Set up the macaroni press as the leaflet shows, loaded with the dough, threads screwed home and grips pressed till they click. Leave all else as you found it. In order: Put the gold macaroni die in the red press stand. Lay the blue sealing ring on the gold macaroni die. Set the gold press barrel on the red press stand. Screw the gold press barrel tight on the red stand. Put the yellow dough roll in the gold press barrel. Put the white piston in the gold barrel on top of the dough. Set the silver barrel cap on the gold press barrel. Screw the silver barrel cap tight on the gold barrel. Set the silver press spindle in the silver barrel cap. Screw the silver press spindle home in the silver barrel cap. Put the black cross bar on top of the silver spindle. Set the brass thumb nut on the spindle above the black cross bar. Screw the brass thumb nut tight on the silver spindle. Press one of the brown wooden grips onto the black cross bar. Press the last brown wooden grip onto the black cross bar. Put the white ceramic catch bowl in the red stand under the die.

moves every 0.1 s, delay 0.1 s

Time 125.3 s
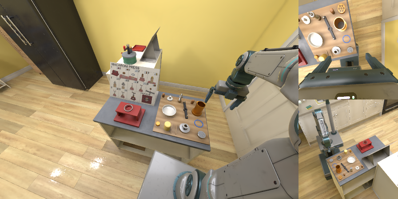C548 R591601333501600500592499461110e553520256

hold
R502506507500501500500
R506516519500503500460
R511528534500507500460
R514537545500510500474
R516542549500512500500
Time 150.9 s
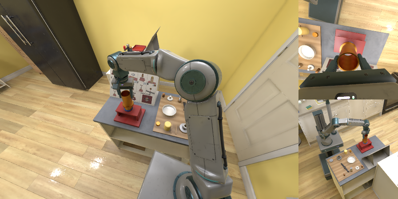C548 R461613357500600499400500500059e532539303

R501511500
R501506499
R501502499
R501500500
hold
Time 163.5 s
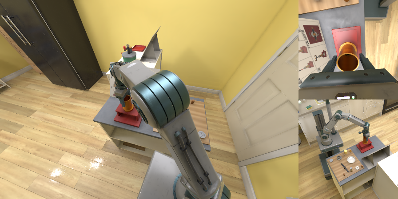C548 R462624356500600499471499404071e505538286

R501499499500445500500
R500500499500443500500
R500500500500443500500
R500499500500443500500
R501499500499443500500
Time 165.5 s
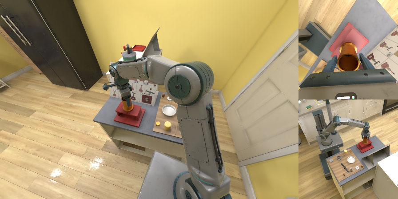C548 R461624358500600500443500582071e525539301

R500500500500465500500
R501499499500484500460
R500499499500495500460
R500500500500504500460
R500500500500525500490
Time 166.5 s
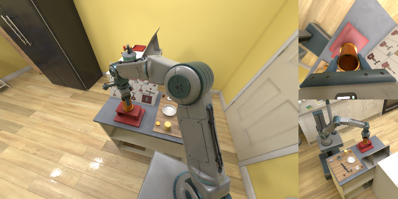C548 R462624359500600500462500593058e524539301

R501501499500558500500
R501501499500557500500
R501501499500557500500
R501501499500557500500
R501501499500557500500
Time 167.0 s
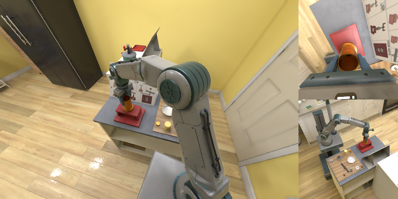C548 R463624359500600500561500579058e519538296

R501501499500557500500
R501501498500557499500
R500501498500558499500
R500501498500558499500
R500501499500557499500
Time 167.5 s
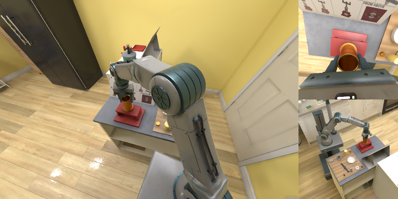C548 R464624357500600500599500486058e514537292

R500501499500557500500
R500501499500557500500
R499501499500557500500
R499501499500557500500
R499501499500557500500
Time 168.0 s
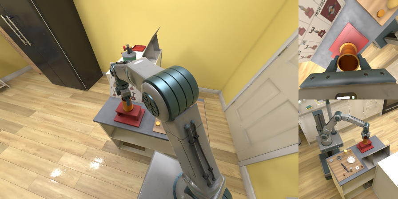C548 R463624356500600500538500407058e509538288

R499501499499557500500e485503491
R499501499499557500500
R499501500499552500500
R499501500499532500500
hold
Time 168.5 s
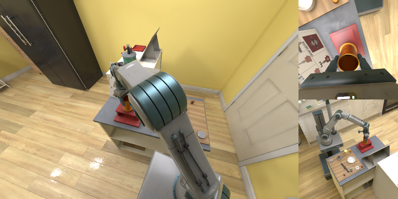C548 R462624356500600500441499419058e503539284

R499501500499502500500
hold
hold
R500500500500500500500
hold
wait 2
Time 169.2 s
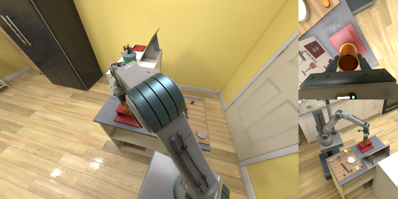C548 R462624356500600500432499427058e503539283

R500500500500500500500
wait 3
R500500500500500500515
R500500500500500500513
R500500500500499500500
R500500500500482500500
R500500500499460500500
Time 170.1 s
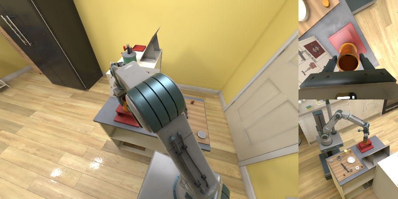C548 R462624356500600500432499426071e503539283

R500500500499447500500
R500500500500443500500
R500500500501443500500
R500500500500443500500
R500500500500443500500
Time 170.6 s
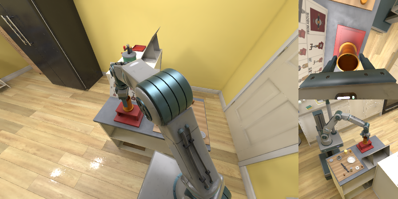C548 R463624356501600499515499401071e507538287

R500499500500443500500
R500499500500444500500
R500500500499444500500
R500500500499443500500
R500500500500443500500
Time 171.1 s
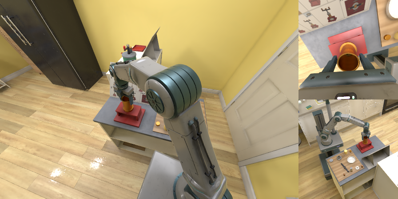C548 R463624357501600500592499462071e513538291

R500499500500443501500
R501500500500443500500
R501500500500443500500
R500500500500444500500
R500500500500444500500
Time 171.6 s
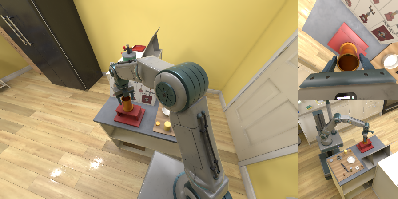C548 R463624358501600501580499561071e518538295

R501500500500443500500
R500500499499443500500
R500500499499443500500e506503507
R500500500500443500500
R500500500500443500500
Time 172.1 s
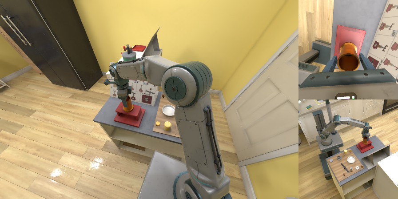C548 R462624359500600500489500599071e523539299

R500500500500444500500
R500500500500444501500
R500499499500458501500
R500499500500478500460
R499500500500492500460
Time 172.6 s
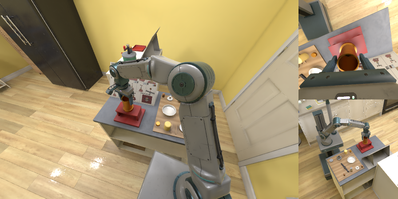C548 R461624358499600500412499548071e527540304

R500501500500498500490
R500500500500516500490
R500500500500539500490
R500500500500553500500
R500501500500556500500
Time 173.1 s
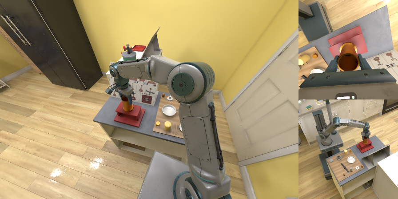C548 R461624358499600500422500563058e527540303

R500501500500557499500
R500501500500557499500
R501501500500557499500
R501501499500557499500
R501501499500557499500
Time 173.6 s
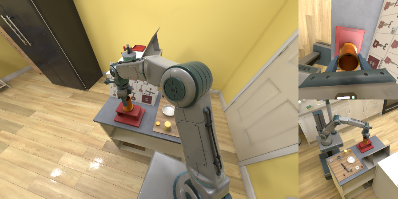C548 R462624359499600501515499599058e522538298

R500501499500556499500
R500501499500556499500
R500501499500557500500
R500501499500557500500
R500501499499557500500
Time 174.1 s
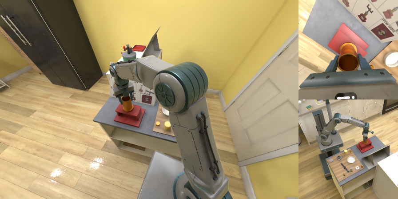C548 R464624358500600501593499538058e517537294

R500501498499557500500
R500501498500557500500
R500501499500556500500
R500501499500556500500
R500501499500557500500
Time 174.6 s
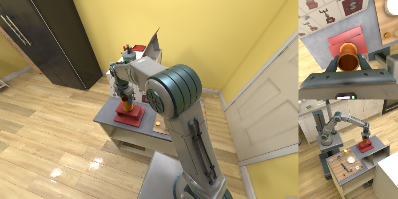C548 R463624357501600500579499439058e512537290

R500501499500557500500
R499501499500549500500
R499501499500537500500
R499501499500530500500e490502495
R499501499500529500500
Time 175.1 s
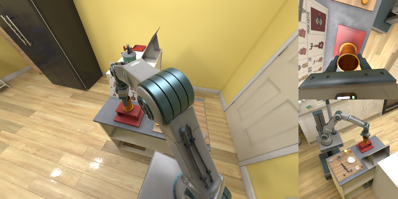C548 R462624356500600499501499400058e507538287

R499501499500530500500
R500501499500531499500
R501501499500523499500
R500501499500511500500
hold
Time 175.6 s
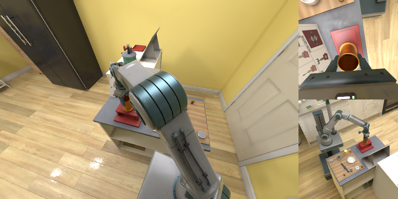C548 R462625356500600499458499409057e504539285

hold
R500500500500500500500
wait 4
R500500500500500500515
hold
hold
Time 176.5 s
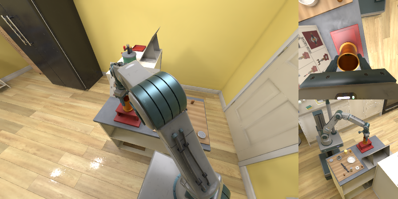C548 R462625356500600499456499410069e504539285

hold
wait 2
R501485499500504500500
R503472498500503500500
R511467495500497500500
R522473491500489500500
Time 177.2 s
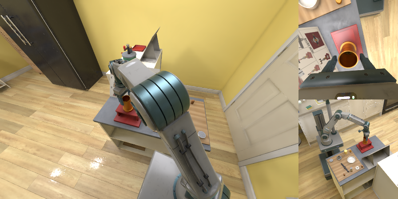C548 R462619356500600499453499411073e505537283

R539484485500480500500
R553497479500473500487
R559510476499469500500
R559518475499467500500
R557524476500466499500
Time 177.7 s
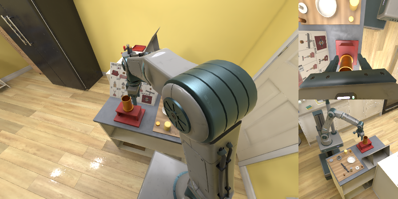C548 R484613348500600499490499401060e522527275

R557525477500467499500
R556527478500467500500
R554528478500467500500
R551530479500468500500
R546530481499472499500
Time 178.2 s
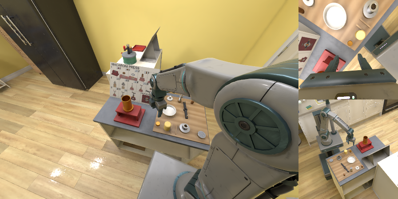C548 R514627336500600500548500413060e537522266

R536528486499480499500
R525525490500489500500
R513522495500496500500
R505518499
R500512500
